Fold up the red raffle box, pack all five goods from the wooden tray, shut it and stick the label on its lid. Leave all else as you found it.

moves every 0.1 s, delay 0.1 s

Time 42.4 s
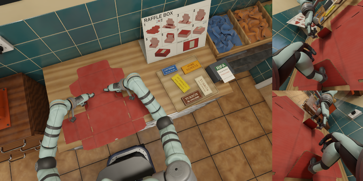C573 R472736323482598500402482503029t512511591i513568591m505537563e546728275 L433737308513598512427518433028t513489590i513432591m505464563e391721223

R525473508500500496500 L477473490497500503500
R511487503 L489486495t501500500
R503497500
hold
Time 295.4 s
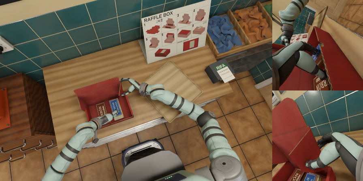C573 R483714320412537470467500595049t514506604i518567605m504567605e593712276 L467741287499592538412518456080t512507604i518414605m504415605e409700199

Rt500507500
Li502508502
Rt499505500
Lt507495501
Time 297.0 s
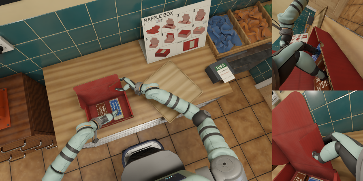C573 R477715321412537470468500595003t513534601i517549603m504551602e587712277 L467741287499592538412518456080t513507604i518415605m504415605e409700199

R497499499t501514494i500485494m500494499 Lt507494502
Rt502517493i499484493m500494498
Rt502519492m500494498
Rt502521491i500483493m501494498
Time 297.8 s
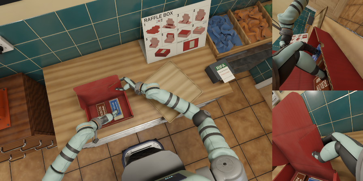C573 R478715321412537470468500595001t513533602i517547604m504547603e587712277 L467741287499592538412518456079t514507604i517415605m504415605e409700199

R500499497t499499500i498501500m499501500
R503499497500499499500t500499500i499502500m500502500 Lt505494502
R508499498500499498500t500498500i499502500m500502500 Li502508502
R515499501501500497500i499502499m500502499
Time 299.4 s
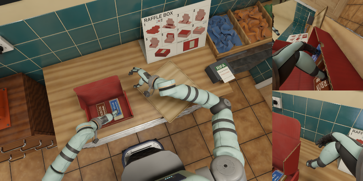C573 R500694325443582502469476592053t512506604i518572606m504572605e601690290 L467741287499592538412518456079t513506604i518415605m504415605e409700199

R487480501512505487500
R485481501513506487500
R483482501513506487500 Lt503497501
R483481501512506487500
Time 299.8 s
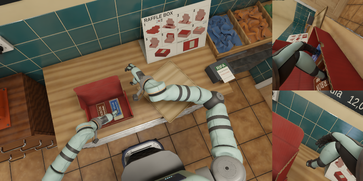C573 R495687327459589520471466589053t512506604i518572606m504572605e592684294 L467741287499592538412518456078t513506604i518415606m504415605e409700200

R482482501512506488500
R480483500512506488500
R473486496512505490500 Lt503497500
R461493490511504494500
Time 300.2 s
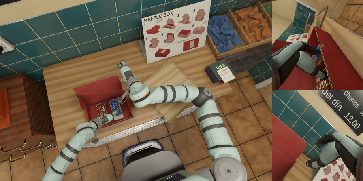C573 R485679327480589542472454584053t512506604i518572606m504572605e571676296 L467741287499592538412518456078t513506604i518415606m504415605e409700199

R453502484509502498500 Lt503496501
R451510481e455498485
R461511483502500501500e466498487 Lt503496501
R482506491
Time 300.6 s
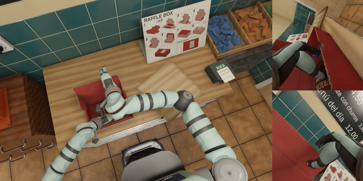C573 R465682320483585550473447580053t512506604i518572606m504572605e551674291 L466741287499592538412518456078t513506604i518415605m504415605e409700200

R497502498500499501500 Lt503497500
R501499501 Li502508502
hold
hold
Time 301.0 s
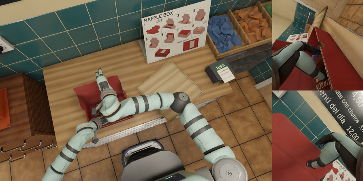C573 R464682320482585550472447580053t512506604i518572606m504572605e551674290 L466741287499592538412518456078t513505604i518415606m504415605e409700199

Rt500505500i500496500m500495500
hold
Rt500505500m500495500
Rt500505500i500496500m500495500
Rt500504500i500495500m500495500
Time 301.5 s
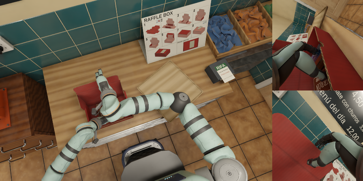C573 R464682320482585550472447580044t512511604i518568606m504567605e551674290 L466741287499592538412518456078t513505604i518415605m504415605e409700199

Rt500504500i500494500m500495500
Rt500504500i500494500m500495500
Rt500504500i500493499m500495500
Rt500504500i500493500m500495500 Li501508501
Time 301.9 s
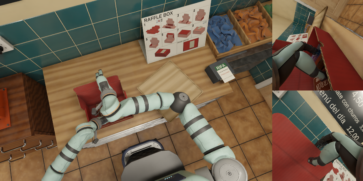C573 R464682320482585550472447580034t513515604i518562606m504562605e551674290 L466741287499592538412518456078t513505604i518415605m504415605e409700199

Rt500504500i500494500m500495500
Rt500504500i500495500m500495500
Rt500504500i500494500m500495500 Lt504497501
Rt500505500i500494500m500495500
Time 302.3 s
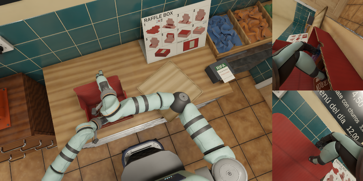C573 R464682320482585550472447580022t513520605i518554606m504555605e551674290 L466741287499592538412518456078t513505604i518414605m504415605e409700199

Rt500505500i500494500m500495500
Rt500505500i500494500m500495500 Li502508502
Rt500505500i500494500m500495500
Rt500505500i500494500m500495500
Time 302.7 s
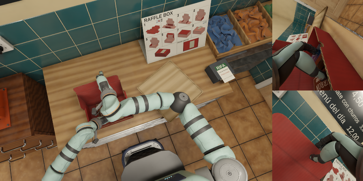C573 R464682320482585550472447580012t513524605i518548606m504550605e551674290 L466741287499592538412518456078t513506604i518415605m504415605e409700199

Rt500505500m500495500
R502500496503500501500t500500499i499498499m500495500
R505501488509500503500t501514495i498488495m500497498
R507503483513500505500t503527488i498480490m500494495
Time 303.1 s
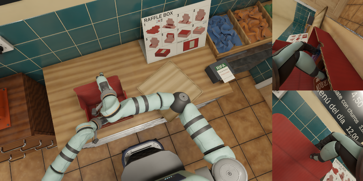C573 R464682319482584552473445579006t513526605i518546607m504544606e551675290 L466741287499592538412518456078t513506604i518415605m504415605e409700199

R507504484515501505500t505536480i498474485m500491493 Li501508502
R506506486515501505500t505534482i498477488
R506508486514500505500e505510498
R506511486513500504500
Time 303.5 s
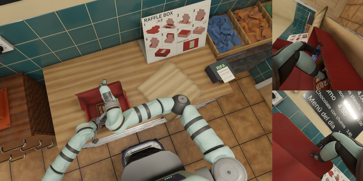C573 R466683312476570568478428566000t513531603i517541605m502542603e553682289 L466741287499592538412518456078t513505604i518415605m504415605e409700200

R506515487512500504500 Li502508502
R505519489511500504500
R504522492510500503500t504529484i497477487m503491495
R503524495507500502500
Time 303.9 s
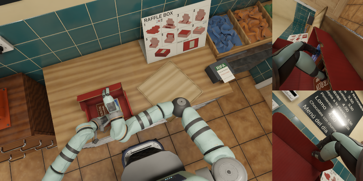C573 R469688306472553580483415550000t513533603i518542605m501543603e555689287 L466741287499592538412518456078t512505604i517415605m504415605e409700200

R502525498e501510496
R500524501 Li502508502
R499524505499500499500 Lt505497500
R498522506t504530482i497475485m500489495
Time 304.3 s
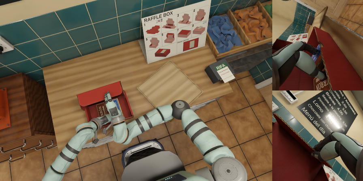C573 R470695304471547584486412544000t514532603i518544606m504546604e555691286 L466741287499592538412518456078t512505604i517415605m504415605e409700200

R499517505
hold
Lt506498501
hold
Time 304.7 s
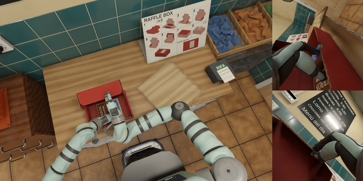C573 R469699305471544585486410542005t514532603i519548607m505551606e555693285 L466741287499592538412518456077t512504604i517415606m504415605e409700200

R499506503t501518492i498482493m499490497
R499503504t500502500i500498500m500499500 Li503507502
R499499503t500499500i499501500m500501500
R499494502t500499500i499501500m500502500
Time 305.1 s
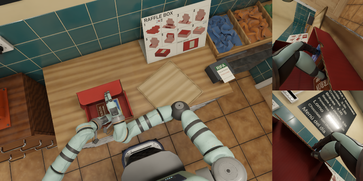C573 R469699306471546584485411544007t514531604i520550608m505551606e555693285 L467741287499592538412518456077t513505604i518416606m504415605e409700200

R500489500t500498499i499501499m500503499e500492504
R500486500t500497500i499502499m500503500 Li502506501
R500485500498500499500t500492500i500511499m500507500
R501484499497500499500t499486501i499515497m499512500 Li502505501
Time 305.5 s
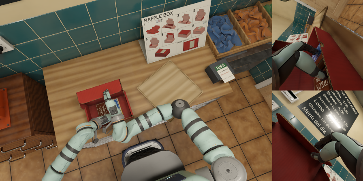C573 R469694306471548583485413546012t514529603i519553607m505554605e555690286 L466741287499592538412518456076t514505604i518417606m504415605e409700200

R501484498496500498500t499482501i499520496m499516500 L498498499i502504500
R502485496494500498500i499511498 L496481497499500500500i501503500
R503486494493500498500i500504500m499506499 L490465494497499499500t500500501i501501499
R503487493493500498500i500498502m499500500 L480459487495499497500t496503500i499494498
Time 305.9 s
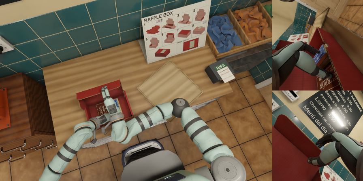C573 R469688304473557578481418554047t513511605i518571604m504570605e555689287 L464733286500593536413517455072t518503605i519423608m504415605e405694199

R503487494493500498500i500497501e497496500 L468466482495498496500t495503500i499492498e483468479
R503486496493500498500 L458480481495496495500e487476471
R501485499493500498500m500499500 L452490481496494494500i499494498
R499484505494500497500 L450495481496493494500
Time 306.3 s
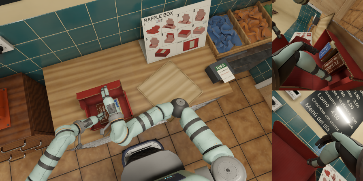C573 R470683303475565571479424562046t513510605i518568605m504569606e553688287 L449724279504595530416520450077t513506605i518419607m504415605e400684191

R497481509494500498500 L449497483496492494500
R496480511495500498500 L449498488497492494500
R495482512495500498500 L454500503497491493500
R494486514494500498500e494482504 L464505525496490492500
